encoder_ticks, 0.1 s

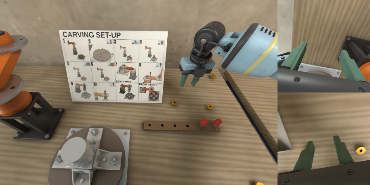R joints 115 37 -83 85 -95 93 -136, 584 -215 86, 1 0 -100, 7 -100 0, 40. L joints 106 113 -56 132 -72 101 -68, 260 482 206, 1 0 -100, 100 -2 1, 68. Torso joints 352. Base. Head 0 50. Camera 208 3 468, 64 0 -77, 0 -100 0
3358,2466,1104,3018,969,3104,499,40,3258,3337,1412,3555,1228,3195,1270,68,352,0,0,2048,2048,2617

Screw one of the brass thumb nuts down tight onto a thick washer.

3358,2467,1104,3020,969,3103,500,40,3258,3338,1413,3556,1229,3196,1272,68,352,8,-21,2048,2049,2617
